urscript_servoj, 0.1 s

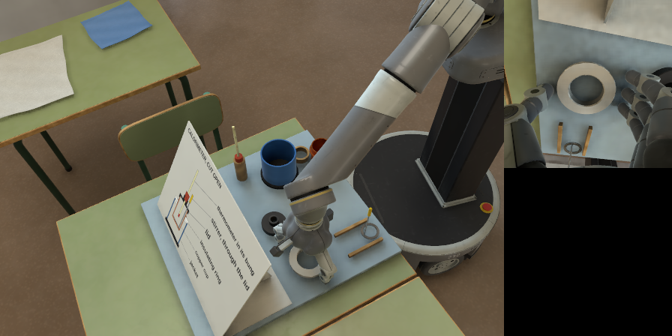R joints -48 68 -21 66 10 59 77, 613 411 799, 0 0 -100, 34 -94 0, 110, tips 0 -68 176, 30 65 178, 0 66 178, -30 65 178. Torso joints 805. Base. Camera 773 868 1827, -7 -59 -80, -97 23 -8
servoj([-0.8395, 1.1911, -0.3706, 1.1485, 0.1815, 1.0269, 1.3403])
rq_move(71)
set_thumb([0.000, -0.068, 0.176])
set_index([0.030, 0.065, 0.178])
set_middle([0.000, 0.066, 0.178])
set_ring([-0.030, 0.065, 0.178])
set_torso([0.805])
set_base([0.000, 0.000, 0.0000])

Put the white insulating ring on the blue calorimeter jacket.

servoj([-0.8390, 1.1976, -0.3684, 1.1454, 0.1861, 1.0189, 1.3433])
rq_move(70)
set_thumb([0.000, -0.068, 0.175])
set_base([0.000, 0.000, 0.0001])
